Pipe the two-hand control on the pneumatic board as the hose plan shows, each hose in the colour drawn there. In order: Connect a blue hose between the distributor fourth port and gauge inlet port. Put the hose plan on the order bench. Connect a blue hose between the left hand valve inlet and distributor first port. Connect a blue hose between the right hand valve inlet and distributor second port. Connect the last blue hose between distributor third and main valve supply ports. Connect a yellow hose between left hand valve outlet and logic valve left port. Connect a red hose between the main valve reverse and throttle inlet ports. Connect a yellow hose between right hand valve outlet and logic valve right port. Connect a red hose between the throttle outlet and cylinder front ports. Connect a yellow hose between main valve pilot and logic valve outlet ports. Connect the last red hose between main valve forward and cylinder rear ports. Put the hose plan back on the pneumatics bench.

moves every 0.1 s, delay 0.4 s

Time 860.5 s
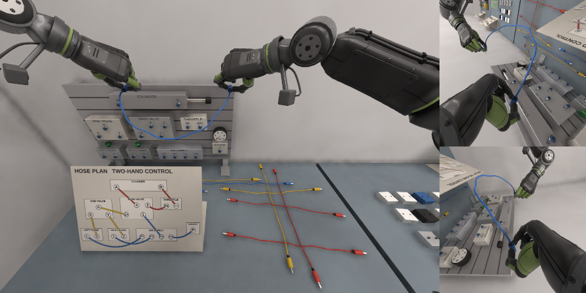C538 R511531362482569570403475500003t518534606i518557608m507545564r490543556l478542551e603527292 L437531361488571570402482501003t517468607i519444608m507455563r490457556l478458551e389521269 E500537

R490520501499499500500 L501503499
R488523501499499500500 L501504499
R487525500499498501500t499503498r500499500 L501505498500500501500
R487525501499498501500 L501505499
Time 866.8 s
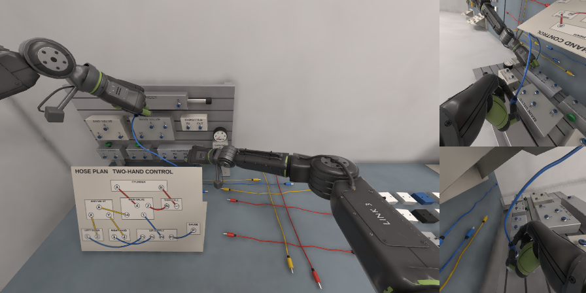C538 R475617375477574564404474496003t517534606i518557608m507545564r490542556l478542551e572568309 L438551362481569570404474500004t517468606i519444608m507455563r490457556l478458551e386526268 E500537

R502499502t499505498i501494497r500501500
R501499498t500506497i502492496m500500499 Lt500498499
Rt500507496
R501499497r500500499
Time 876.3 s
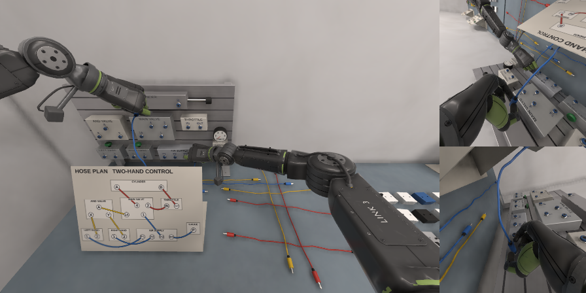C538 R475617378477574564404474496013t517527606i517567608m507543574r490541566l479539559e570566309 L438551362481569570404474500003t517468607i519444608m507455563r490457556l478458551e386526268 E500537

R517477490
R522478490
R524479491
R524479492
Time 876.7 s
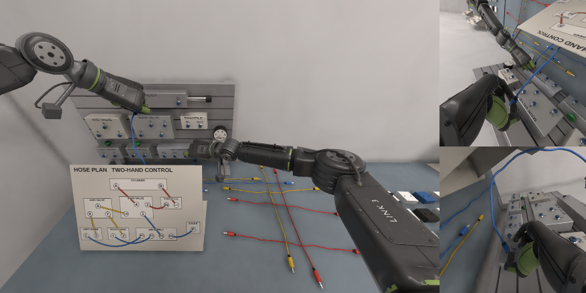C538 R477609376477574564404474496013t517527606i517567608m507543574r490541566l479539559e574564309 L438549362482569570404474500003t517468607i519444608m507455563r490457556l478458551e386526268 E500537

R525478491 L505499499500500502500
R525478491 L510499499500500503500
R526481491 L517499499500500505500
R529486491e523488488 L520500499500500506500
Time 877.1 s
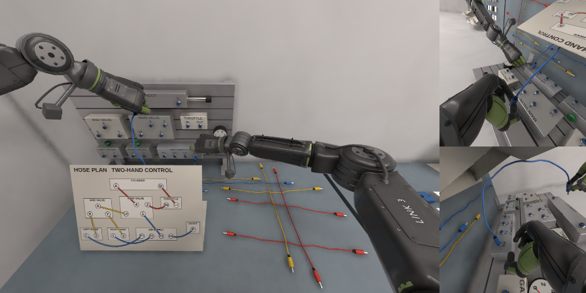C538 R486600373477573564404474496013t517527606i517567608m507543574r490541566l479539559e583559307 L438550363482569570404474501003t517468607i519444608m507455563r490457556l478458551e386526268 E500537

R530489491501501499500 L523501499500500507500e515487511
R530490490 L524501499500499507500
R529488490501501499500 L524501499501500507500
R531490491 L524504499500500508500
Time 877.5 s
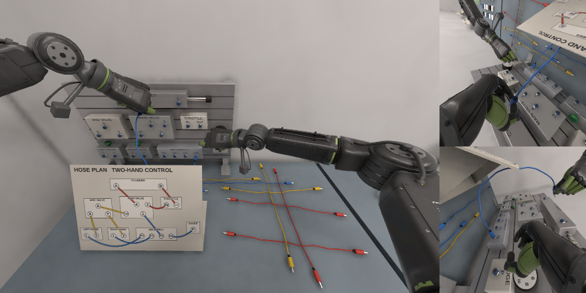C538 R495593370477573564404474496013t517527606i517567608m507543574r490541566l479539559e594554303 L441550363479568570405470500003t517468607i519444608m507455563r490457556l478458551e388524270 E500537

R530489491501501499500 L524503499500500508500
R530489491 L524503500500500507500
R530489491501501498500 L524503499500500507500e523487511
R529489491 L524503499500500507500
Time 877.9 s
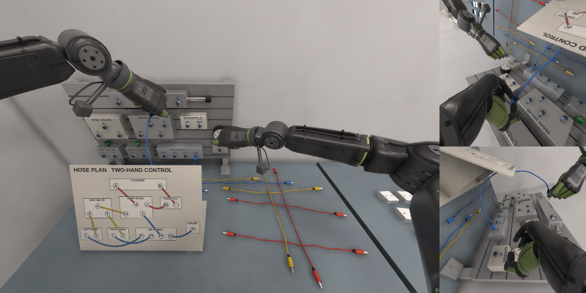C538 R509588367479573565403475497013t517527606i517567608m507543574r490541566l479539559e604549297 L451551363471565570409459500003t517468607i519444608m507455563r490457556l478458551e394518275 E500537

R529489490 L523502499501500507500
R529489491501500499500 L522503499500500507500
R529490491501501498500 L523504499500500507500
R528490491 L523504500500500507500
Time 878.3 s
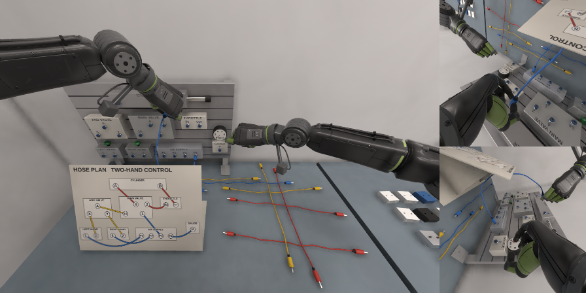C538 R521584364481572567403477497013t517527606i517567608m507543574r490541566l479539559e614549288 L460552363464562569413450500003t517468607i519444608m507455563r490457556l478458551e403513280 E500537

R528489491500501499500 L522503499500500507500e528490510
R528489491501501499500 L522503499500500507500
R528488491 L522503499501501507500
R529490490500501499500 L522504498500501507500
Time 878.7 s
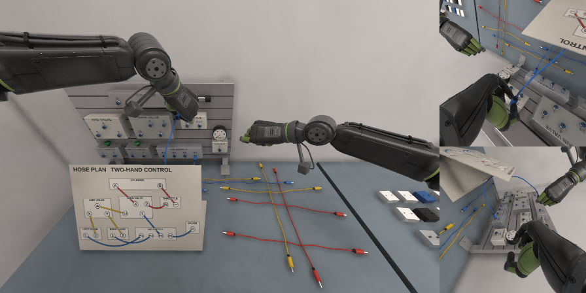C538 R535579360483572568402479498013t517527606i517567608m507543574r490541566l479539559e621550280 L471554364457557570420440500003t517468607i519444608m507455563r490457556l478458551e413509284 E500537

R529489491501501498500 L522503498500500507500
R528489491 L522504499500500507500
R525490492 L522504499501500507500e533498506
R522491493500501499500 L521504499501500507500
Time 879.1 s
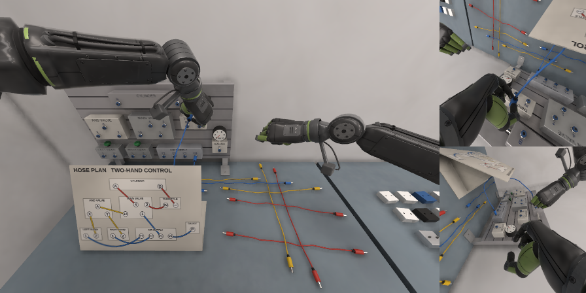C538 R546576357484571569402480499013t517527606i517567608m507543574r490541566l479539559e627551271 L479556364452553570426433500003t517468607i519444608m507455563r490457556l478458551e424506288 E500537

R517493495 L521503499500500507500
R511494496 L520504499500500507500
R504497498 L518507500500500506500
L514511500499499505500
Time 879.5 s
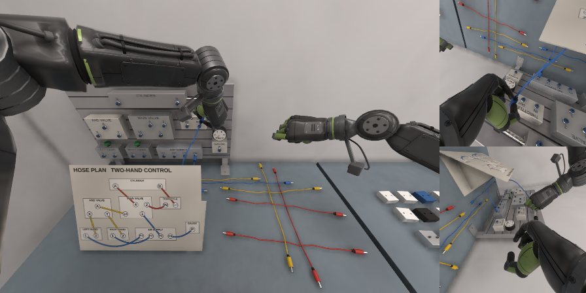C538 R559571353486570570402481499013t517527606i517567608m507543574r490541566l479539559e632552262 L490558364446547570435424500003t517468607i519444608m507455563r490457556l478458551e437505291 E500537

R498499499 L509516500498498503500
L505519500497498501500
L503521500497498501500e508519512
Re500497499 L503521500498498501500e506523514
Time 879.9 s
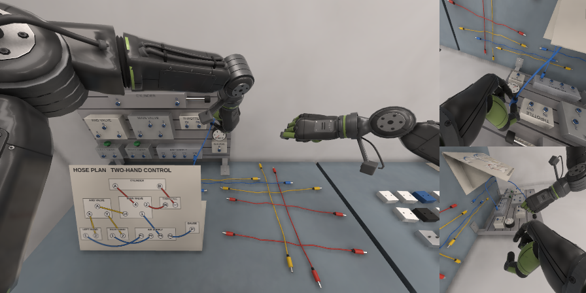C538 R564570353487570570402482500013t517527606i517567608m507543574r490541566l479539559e633552259 L497560364442542570442419500003t517468607i519444608m507455563r490457556l478458551e449506294 E500537

L504521500497498501500e507524514
L504519501497498501500e508524512
L504519501498498501500e507524511
L503517500498498501500e506523510
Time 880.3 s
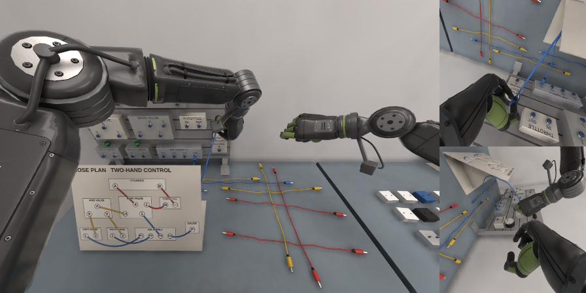C538 R564570353487571570402482500013t517527606i517567608m507543574r490541566l479539559e633552259 L501570365438543566445416502003t517468607i519444608m507455563r490457556l478458551e455512297 E500537

L502511499498498500500
R499499498501500499500 L501508499e504513505
hold
R498498499
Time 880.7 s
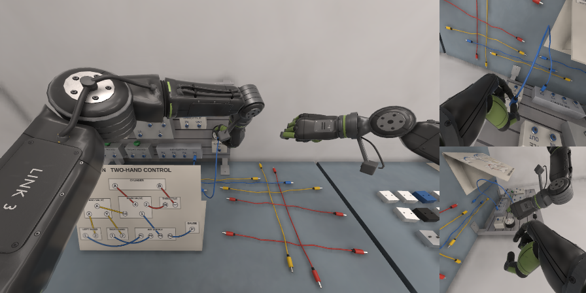C538 R564569352487571570402482500013t517527606i517567608m507543574r490541566l479539559e633551258 L503578365435544562446416504003t517468607i519444608m507455563r490457556l478458551e457522302 E500537

R498498499
hold
hold
hold
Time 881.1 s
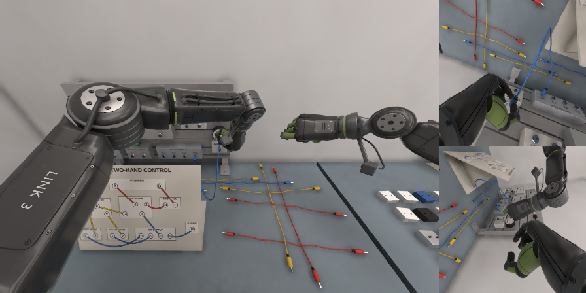C538 R564570352488570570402483500013t517527606i517567608m507543574r490541566l479539559e633551258 L504582366434545560446416504003t517468607i519444608m507455563r490457556l478458551e458527305 E500537

R498499500 L498499499
L497499498
R498499500
hold
